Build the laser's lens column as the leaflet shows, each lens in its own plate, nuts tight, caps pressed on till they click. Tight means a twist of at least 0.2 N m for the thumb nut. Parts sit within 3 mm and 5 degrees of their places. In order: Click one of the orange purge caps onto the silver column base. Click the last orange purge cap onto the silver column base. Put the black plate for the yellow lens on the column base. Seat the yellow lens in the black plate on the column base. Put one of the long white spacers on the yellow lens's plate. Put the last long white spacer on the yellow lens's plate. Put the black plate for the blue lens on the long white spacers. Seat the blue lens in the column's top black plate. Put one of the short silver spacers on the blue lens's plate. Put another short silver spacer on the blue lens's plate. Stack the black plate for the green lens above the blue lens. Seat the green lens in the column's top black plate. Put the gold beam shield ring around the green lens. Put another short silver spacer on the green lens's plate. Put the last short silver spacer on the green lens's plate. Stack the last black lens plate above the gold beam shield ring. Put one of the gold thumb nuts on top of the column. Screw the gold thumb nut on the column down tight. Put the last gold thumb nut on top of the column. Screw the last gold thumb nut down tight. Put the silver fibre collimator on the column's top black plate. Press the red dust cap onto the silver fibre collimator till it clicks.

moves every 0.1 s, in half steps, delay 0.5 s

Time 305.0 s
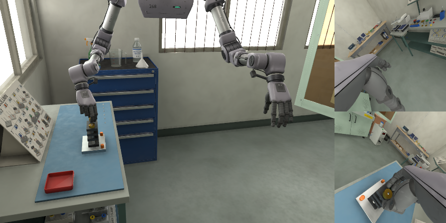C524 R412639539498600500570501429035t515522624i523571625m505572625r489540566l473538560e404569632 L605607486500600500499500600096t515512623i526395624m505394625r484394622l460398603e585564588

R502500499503388501500
R502498499504396500500
R503498501504434500500
hold
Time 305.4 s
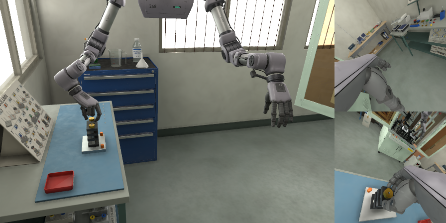C524 R412639539500600499600500510035t515522624i523571625m505572625r489540566l473538560e405569611 L605607486500600500499500600096t515512623i526395624m505394625r484394622l460398603e585564588

hold
R499498498
Rt500502500i500498500m500499500
R502500499500504500500t500505500i499495500m500495500
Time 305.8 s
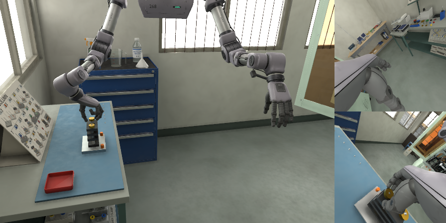C524 R412639539501600499578500563035t515522624i523571625m505572625r489540566l473538560e417569594 L606607486500600500499500600096t515512623i526395624m505394625r484394622l460398603e585564588

R502500499500510500500
R500500500500514500500t500505500i499495500m500495500
R499500498500514500500t500504500i500495500m500495500
R500500500500516500500t500504500m500496500
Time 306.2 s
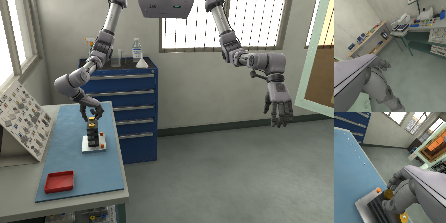C524 R412639539500600500577500564035t515522624i523571625m505572625r489540566l473538560e418569593 L605607486500600500499500600096t515512623i526395624m505394625r484394622l460398603e585564588

R500500500500526500500t500506499i500496499m500498499
R500500500500556500500t501518495i499490497m500494497r500500497l500500498
R499500498500588500500t502520493i499490496m500493496
R500500500499604498500t502513496i499492498m500497499r500500497l500500497
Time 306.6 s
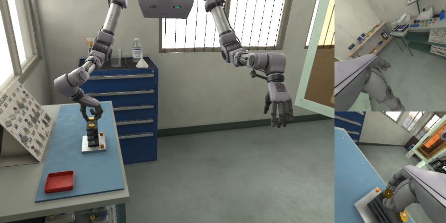C524 R412639539500600500582500557024t515527624i522566626m505566625r489540566l473538560e416569594 L605607486500600500499500600096t515512623i526395624m505394625r484394622l460398603e585564588

R501500502499608498500t504515496i499489497m500495499r500500497
R501500502499608498500t504516495i499488497m500494499r500500497l500500498
R503500501497608499500t504519494i499487496m500493498l500500498
R503500501497608499500r500500497l500500498
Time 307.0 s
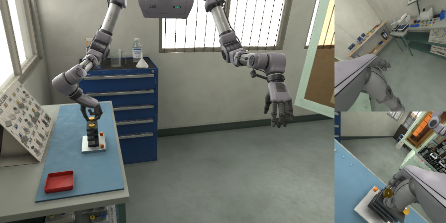C524 R412639538499600501599501512019t514530624i522565625m505562624r489540564l473538558e410570603 L605607486500600500499500600096t515512623i526395624m505394625r484394622l460398603e585564588

R502500499497608499500t504517495i499490497m500496498l500500498
R502500499498608501500t504515496m500497499r500501497l500501498
R503500498498610501500t503514496i499491497m500498499l500501498
R503500498498608501500t503513497i499491498r500501498l500501498
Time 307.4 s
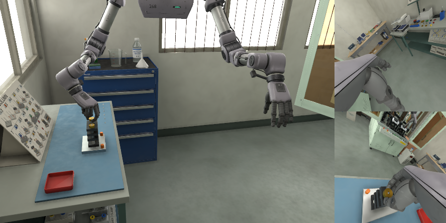C524 R412639539500600501579501438018t514529624i522564626m505561624r489540561l473538555e403569625 L605607486500600500499500600096t515512623i526395624m505394625r484394622l460398603e585564588

R503500498498608501500t503513497i499492498m500499500r500501498l500501498
R503500498499610503500r500501499
R502500496500608504500t503512497i499493498r500502499l500501499
R502500496500606504500t503511497i499494498m500499500
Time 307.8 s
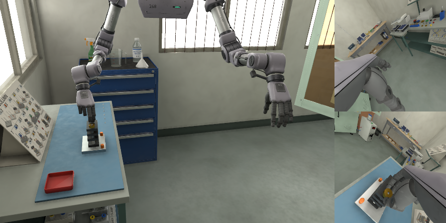C524 R412639539501600501522501402019t515529624i522564625m505561624r488541558l473539553e415572639 L605607486500600500499500600096t515512623i526395624m505394625r484394622l460398603e585564588

R502500496499610503500t504510498m500500499
R501500494499610503500i500495499m500501500
R501500494500610504500
R501498494502608503500t504513497i499494499m500499500
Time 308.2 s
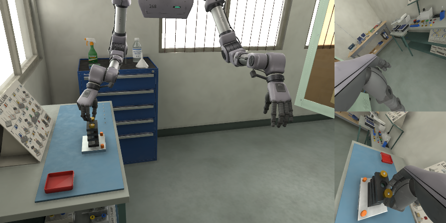C524 R412639539501600501439501421020t514528625i522564626m505561624r488543556l472540551e435577639 L605607486500600500499500600096t515512623i526395624m505394625r484394622l460398603e585564588

R500498496501608502500m500498499
R500500496501608502500t504512497
R500500496503608501500t504511497i499494498
R498498497503608501500t504510497i500495498m500499500
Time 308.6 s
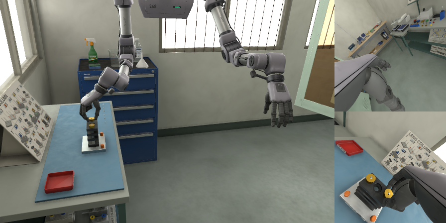C524 R412639539501600500403501477021t514528625i522564626m505562624r488543556l472540551e447578625 L605607486500600500499500600096t515512623i526395624m505394625r484394622l460398603e585564588

R499498498503602501500m500497499
R499498498503566501500t503512497i499494498m500496499
Rt503516496i499491498m500493498
R499498498502504499500t503519494i499490497m500492497
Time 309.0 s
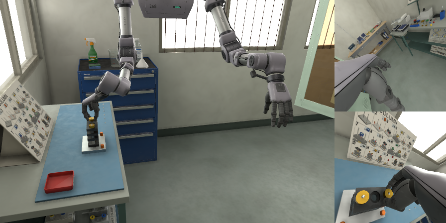C524 R412639539500600499421501561020t515529624i522564626m505563624r488543556l472540551e447576605 L605607486500600500499500600096t515512623i526395624m505394625r484394622l460398603e585564588

hold
Rt502513496i499493498m500494498
R500498500500490500500t501504499i500498499m500498499
R500498500500472500500t500499500i500501500m500501500
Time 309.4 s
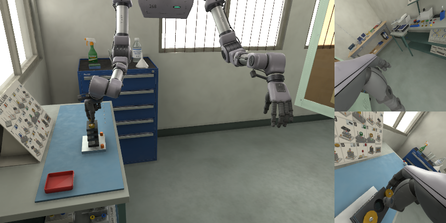C524 R412639539500600500450500586019t516529624i522564626m505563625r488543556l472540551e443573594 L605607486500600500499500600096t515512623i526395624m505394625r484394622l460398603e585564588

R500498500500440500500
R499498498500410500500t500499500i500501500m500501500
R502500499500392500500t500499500i500501500m500501500
R503498501500392500500t500497500i500503500m500503500
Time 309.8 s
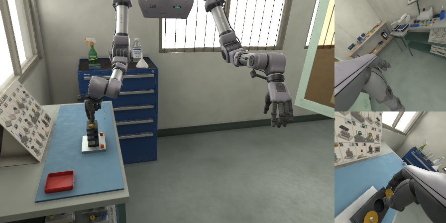C524 R412639539500600500445500584020t517529624i522564625m505564625r488543556l472540551e443573594 L605607486500600500499500600096t515512623i526395624m505394625r484394622l460398603e585564588

R500498500498390501500t499494500i501507500m500507500r500499503l500499502
R500498500497390499500m500506500r500499505l500498505
R501498502497390499500t499497500r500499505l501498506
R501498502497390499500t499499500i500501500m500501500r500499505l500499505
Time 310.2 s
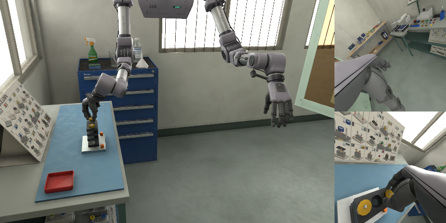C524 R412639538500600501410500543023t517527624i522565626m505566625r488543556l472540551e448577607 L606607486500600500499500600096t515512623i526395624m505394625r484394622l460398603e585564588

R501498502497390499500r500499505l500500504
R500498500497390499500r500498504l500500502
R500498500499392498500r500499503
R500498500499390498500r500499502
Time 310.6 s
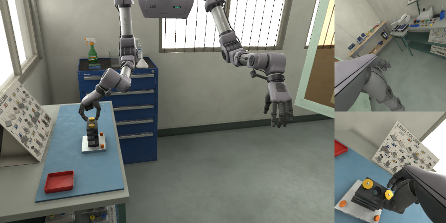C524 R412638538500600501410500456035t516522624i523572626m505572625r488542560l473538556e447578627 L605607486500600500499500600096t515512623i526395624m505394625r484394622l460398603e585564588

R500498500499390498500
R500500500500392496500
R501500502500390496500l500500501
R500500500500392496500
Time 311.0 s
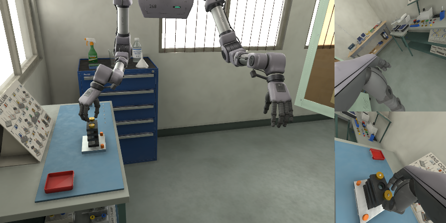C524 R412638538499600501459500409036t515522624i523572626m505572625r489540565l473538559e434576640 L605607486500600500499500600096t515512623i526395624m505394625r484394622l460398603e585564588

R500500500501392497500
R500500500501390497500
R500500500502388496500
R502500499502390496500
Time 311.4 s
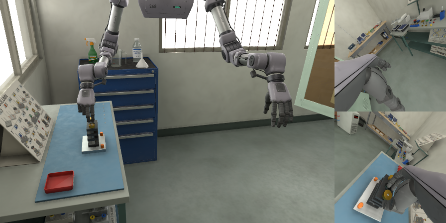C524 R412638538498600500538501407036t515522624i523572626m505572625r489540566l473538559e412571638 L605607486500600500499500600096t515512623i526395624m505394625r484394622l460398603e585564588

R502500499502392496500
R503502501503390498500
R502500499504390500500
R503500501504398500500
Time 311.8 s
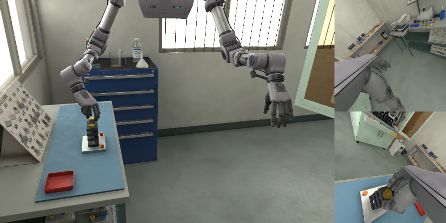C524 R412639539499600499596501472036t515522624i523572626m505572625r489540566l473538560e403569622 L605607486500600500499500600096t515512623i526395624m505394625r484394622l460398603e585564588

R503498501504434500500
R503498501503474501500
hold
hold
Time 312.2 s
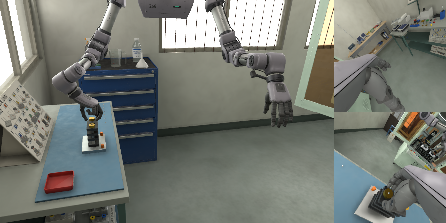C524 R412639539500600499592501539036t515522624i523572626m505572625r489540566l473538560e412570600 L605607486500600500499500600096t515512623i526395624m505394625r484394622l460398603e585564588

R501500502503506501500t500502500i500498500m500499500
R500500504503512501500t500505500i499494500m500495500
R500500504500514500500
R500500500500516500500t500505500i499494500m500495500
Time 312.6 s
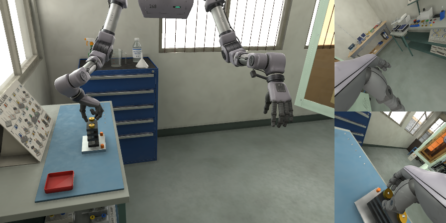C524 R412639539500600500576500565036t515522624i523572626m505572625r489540566l473538560e418569593 L605607486500600500499500600096t515512623i526395624m505394625r484394622l460398603e585564588

R500500500500518500500t500504500i500496500m500495500
R500500500500526500500t500501500i500499500m500499500
R501502502500556500500t501509498i500496499m500497499r500500499l500500499
R500502500500588500500t502518494i499492497m500494497r500500497l500500497
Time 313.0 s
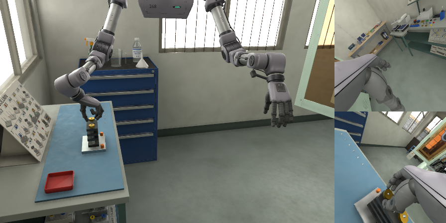C524 R413639539500600501580500559028t515525624i522567626m505568625r489540566l473538560e417569594 L605607486500600500499500600096t515512623i526395624m505394625r484394622l460398603e585564588

R499500503499602498500t503525491i499487495m500490495
R501500502499606498500t504525491i499486495m500491496r500500497
R503500501499606498500t505526491i499484495m500489496r500500497l500500498
R503500501497608499500l500500498
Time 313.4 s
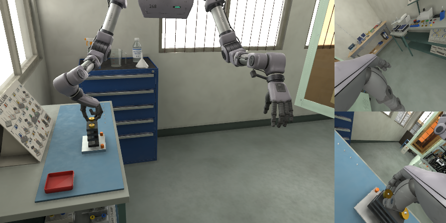C524 R413639539499600501593500538023t515527625i522565626m505565625r489540566l473538560e413570599 L606607486500600500499500600096t515512623i526395624m505394625r484394622l460398603e585564588

R503500501497608499500i499485495m500491497r500500497l500500498
R503500501497608499500t505523492i499487496m500493497r500500497l500500498
R503500501497610499500t505520494i499489497m500495498l500501498
R503502501498608501500t505518494i499490497m500496498r500501497l500501498
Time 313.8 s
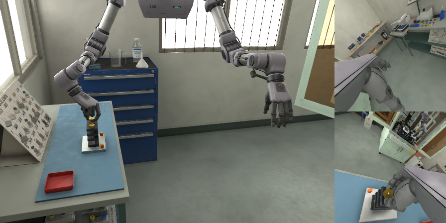C524 R412639539500600502593501464019t513529624i522564625m505562623r489540562l473538557e403569620 L605607486500600500499500600096t515512623i526395624m505394625r484394622l460398603e585564588

R503502501498610501500t505516495i499491497l500501498
R503500501499608503500t504514496i499492497m500497499l500501498
R503502498499606503500t504513496i499491497r500501499
R503502498499610503500t504514496i499490497l500501499
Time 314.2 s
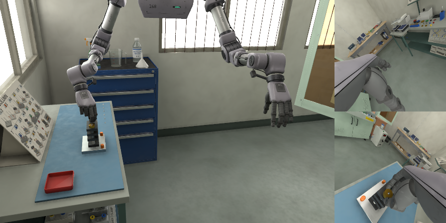C524 R412639539501600501541501409019t513529624i522564625m505562624r489540559l473538554e410571637 L605607486500600500499500600096t515512623i526395624m505394625r484394622l460398603e585564588

R503502498499608503500t504516495i499489497m500495498r500502499l500501499
R503502498500608504500t504519494i499488497m500494498
R502500496502610503500t504520494
R501500497501606502500i499488496
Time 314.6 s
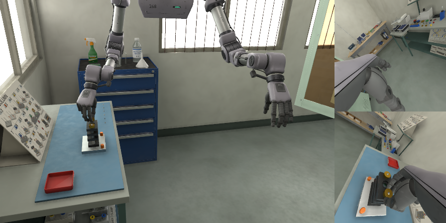C524 R412639539502600500455501411020t514529624i522564625m505562624r488542556l472540552e431576641 L605607486500600500499500600096t515512623i526395624m505394625r484394622l460398603e585564588

R501500497501610502500
R501500497501608502500t504518494m500495498
R501500497503608501500t504518495i499490497m500496499
R501500497503608501500
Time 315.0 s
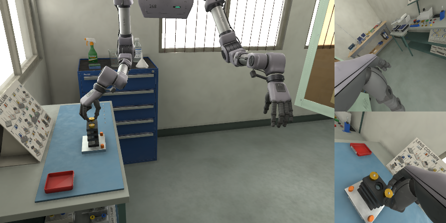C524 R412639539501600499405501469019t514529624i522564625m505562624r488543556l472540551e446578630 L605607486500600500499500600096t515512623i526395624m505394625r484394622l460398603e585564588

R501500497503608501500t505517495
R499500498503600501500m500496498
R497500499504564500500t504515496
R497500499502524499500i499490497m500497499
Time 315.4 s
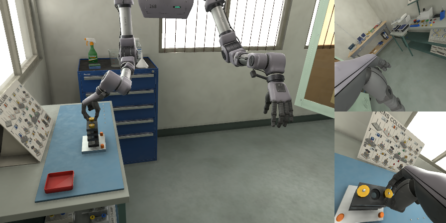C524 R412639539500600498407501536019t514529624i522563625m505561624r488543556l472540551e448577610 L605607486500600500499500600096t515512623i526395624m505394625r484394622l460398603e585564588

hold
hold
R500500500500500500500
hold
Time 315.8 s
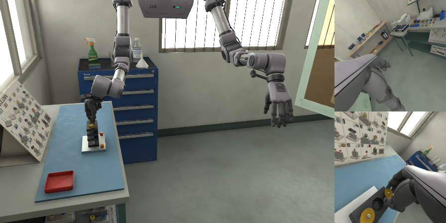C524 R412639539499600500449500586019t515529624i522564625m505562624r488543556l472540551e443574594 L605607486500600500499500600096t515512623i526395624m505394625r484394622l460398603e585564588

hold
hold
hold
hold
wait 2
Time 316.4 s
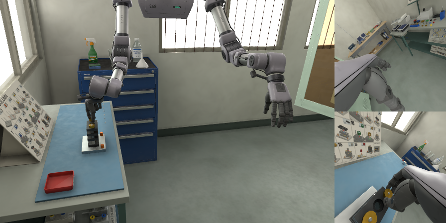C524 R413639539499600499450500587019t515529624i522564625m505562624r488543556l472540551e443573594 L605607486500600500499500600096t515512623i526395624m505394625r484394622l460398603e585564588

R500500500500498500500t504515496
R497500499502490499500t502507498i500495499m500498499
R497502499502474499500t499500500i500499500m500501500
R497500499500440500500t500499500i500501500
R499500498498410501500m500501500
R500500500500394500500t500499500i500501500m500501500
R500498500498390501500t500499500i500502500
R500498500498388501500t500495500i501506500m500506500r500499501l500500501
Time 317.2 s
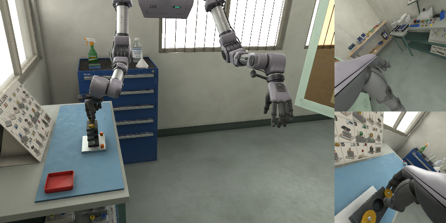C524 R412639539500600500438500579022t515527624i522565626m505563624r488543556l472540551e444574595 L605607486500600500499500600096t515512623i526395624m505394625r484394622l460398603e585564588

R501498502498390501500t500494500m500507500r500498505l500499504
R500496500498390501500t500496500r500497506l501497505
R500496500497390499500t500499500m500503501r500498507l501498506
R500498500497390499500r500499505
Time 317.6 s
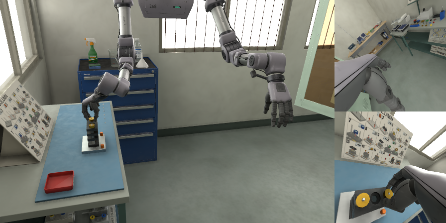C524 R412639539500600500403500524024t515526624i522566626m505564625r488543556l472540551e449578612 L605607486500600500499500600096t515512623i526395624m505394625r484394622l460398603e585564588

R500498500497390499500r500500504l500500503
R500498500499388498500l500500502
R500496500498392497500
R500496500498390497500r500500501
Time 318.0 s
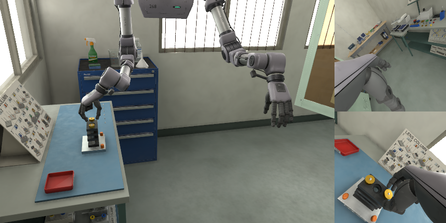C524 R412639539500600501415500448035t515521624i523571626m505571625r489540562l473538556e445578632 L605607486500600500499500600096t515512623i526395624m505394625r484394622l460398603e585564588

R500498500499388498500
R502500499499390498500
R502500499500390496500
R499500498500390496500
